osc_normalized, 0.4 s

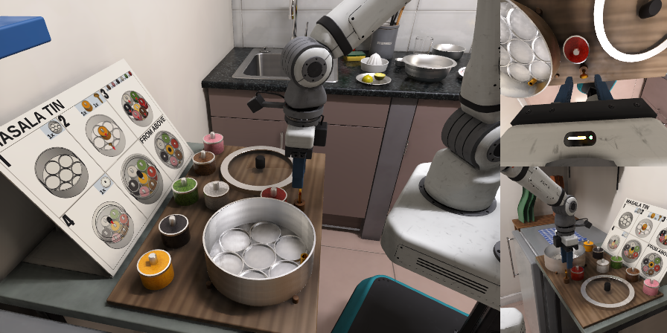R 326 309 103, 0 0 -100, 41 -91 0, 41. Camera 72 793 490, 51 -65 -56, -80 -60 -3

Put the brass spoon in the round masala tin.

[0.000, -0.006, -0.025, 0.000, 0.000, 0.000, 0.30]
